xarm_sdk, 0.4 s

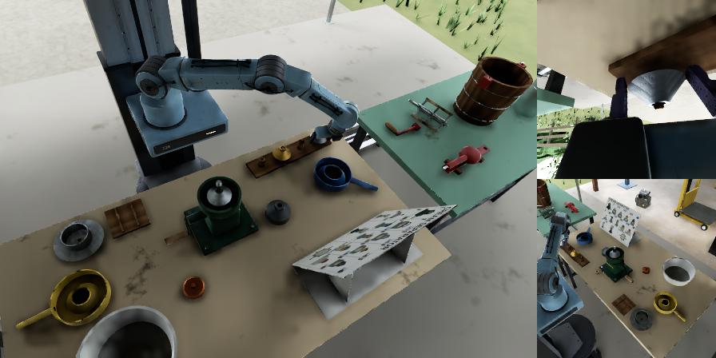R 401 567 35, -30 8 -95, -24 -97 0, 72. Base. Camera 1032 -191 973, -48 36 -80, 50 86 9
arm.set_servo_cartesian([400.7, 567.4, 35.0, -179.8, 18.1, -14.0])
arm.set_gripper_position(850)
base.move(0.0, 0.0, 0.0)

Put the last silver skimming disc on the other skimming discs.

arm.set_servo_cartesian([400.9, 567.3, 35.1, -179.8, 18.1, -14.0])
arm.set_gripper_position(685)
